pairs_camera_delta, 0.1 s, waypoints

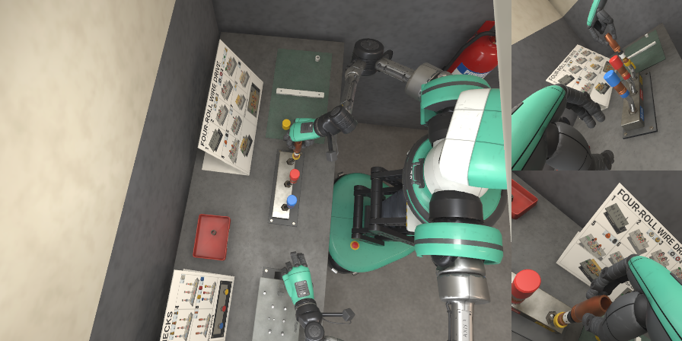R 141 -85 1119, 3 28 96, -99 -12 7, 17, tips 15 30 124, 23 61 125, 7 64 125, -10 43 56, -22 41 51. L 129 290 1028, -5 -11 99, 22 97 12, 37, tips 15 -21 124, 24 -73 125, 6 -73 125, -10 -41 66, -21 -40 59. Base. Camera 1281, -5 -29 -96

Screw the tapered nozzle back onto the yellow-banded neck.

R: position x=+0 y=+2 z=+6 grip=-14 thumb thumb_x=+3 thumb_y=+28 thumb_z=-11 index index_x=-2 index_y=-13 index_z=-4 middle middle_x=-2 middle_y=-15 middle_z=-7 ring ring_x=+0 ring_y=+0 ring_z=+0 little little_x=+0 little_y=+0 little_z=+0 | L: position x=+0 y=-1 z=+0 rotation rx=-0.1 ry=+0.0 rz=-0.2 grip=+1 thumb thumb_x=+0 thumb_y=+0 thumb_z=+0 middle middle_x=+0 middle_y=-1 middle_z=+0 ring ring_x=+0 ring_y=+0 ring_z=+0 little little_x=+0 little_y=+0 little_z=+0 | base forward=+0 left=+0 turn_left=+0.0
